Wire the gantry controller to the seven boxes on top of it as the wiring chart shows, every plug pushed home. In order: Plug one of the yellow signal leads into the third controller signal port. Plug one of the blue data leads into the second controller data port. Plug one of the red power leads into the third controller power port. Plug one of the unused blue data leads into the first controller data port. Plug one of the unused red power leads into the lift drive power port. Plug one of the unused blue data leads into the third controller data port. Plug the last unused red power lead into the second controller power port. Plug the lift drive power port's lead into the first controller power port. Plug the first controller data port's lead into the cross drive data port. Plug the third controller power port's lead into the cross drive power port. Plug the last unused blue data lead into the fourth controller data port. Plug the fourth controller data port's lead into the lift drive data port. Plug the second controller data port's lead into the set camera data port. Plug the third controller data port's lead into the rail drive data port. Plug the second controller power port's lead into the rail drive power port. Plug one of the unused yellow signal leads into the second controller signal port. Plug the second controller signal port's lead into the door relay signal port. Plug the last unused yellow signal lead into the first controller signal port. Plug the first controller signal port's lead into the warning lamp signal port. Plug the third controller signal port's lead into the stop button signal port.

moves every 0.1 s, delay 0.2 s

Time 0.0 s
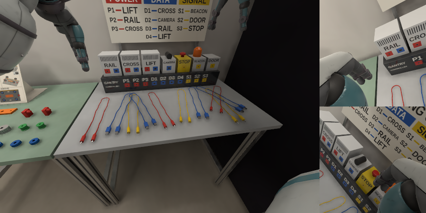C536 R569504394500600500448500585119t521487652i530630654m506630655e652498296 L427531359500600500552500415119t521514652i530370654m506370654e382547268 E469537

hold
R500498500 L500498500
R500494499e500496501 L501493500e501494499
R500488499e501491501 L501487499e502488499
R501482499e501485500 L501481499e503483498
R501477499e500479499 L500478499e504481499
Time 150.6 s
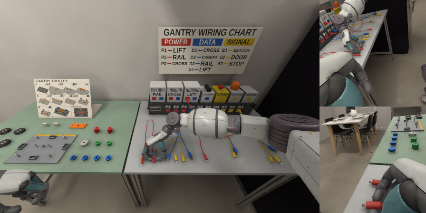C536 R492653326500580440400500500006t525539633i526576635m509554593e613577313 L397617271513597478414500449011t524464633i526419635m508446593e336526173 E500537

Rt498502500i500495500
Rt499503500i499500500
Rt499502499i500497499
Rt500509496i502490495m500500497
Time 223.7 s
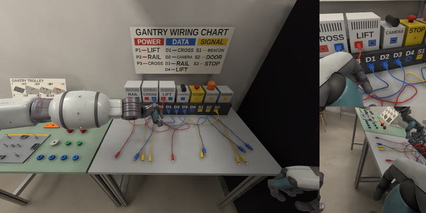C536 R603616275487596477413500549012t524536633i526581636m508554593e667527178 L504620368552585492486499401012t524464634i526419636m509445593e368550302 E500537

L507505491499520498500e511471509
L506506493499517498500
L505506494500516498500e509491507
L506506493500516499500e504515504
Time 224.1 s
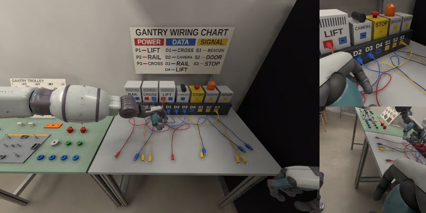C536 R603617275487596477413500549012t524536633i526581636m508554593e667527178 L507623363550583477459499409012t524464634i526419636m509445593e370542304 E500537

L506507491499517499500e500535501
L505507491499517499500
L507509490499520498500
L512514485498525498500
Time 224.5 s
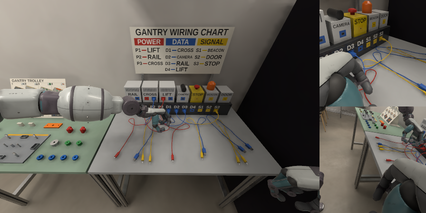C536 R603616275487596477413500549012t524536633i526581636m508554593e667527178 L509625359543583464436500423012t524464634i526419636m509445593e372549306 E500537

L515520481498530498500
L516522479498532499500
L514524478498531499500
L512526478499528500500
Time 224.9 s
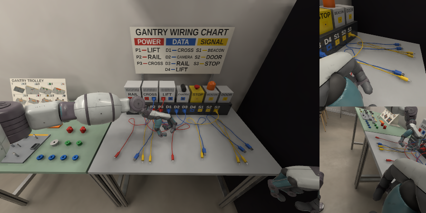C536 R603616275487596477413500549012t524536633i526581636m508554593e667527178 L514632351527581448411500455012t524464634i526419636m509445593e381567310 E500537

L508525482499522500500
L505518488499514500500
L501511494500507501500
L500505498500503501500
